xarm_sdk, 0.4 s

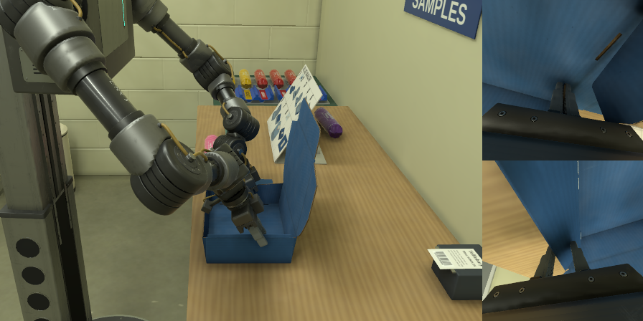R 490 -120 74, 48 12 -87, -6 99 10, 31. L 472 138 18, 36 15 -92, -30 95 4, 3. Base. Camera 456 -1122 757, -2 90 -43, 100 3 3
right.set_servo_cartesian([490.3, -120.1, 74.5, 173.4, 28.9, -179.6])
right.set_gripper_position(236)
left.set_servo_cartesian([472.5, 137.6, 17.7, 177.8, 23.1, -163.2])
left.set_gripper_position(22)
base.move(0.0, 0.0, 0.0)

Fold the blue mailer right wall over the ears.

right.set_servo_cartesian([491.4, -118.3, 72.3, 173.0, 28.6, -179.3])
right.set_gripper_position(157)
left.set_servo_cartesian([472.4, 136.3, 14.6, 178.3, 23.1, -163.1])
left.set_gripper_position(27)
base.move(0.1, 0.0, 0.0)
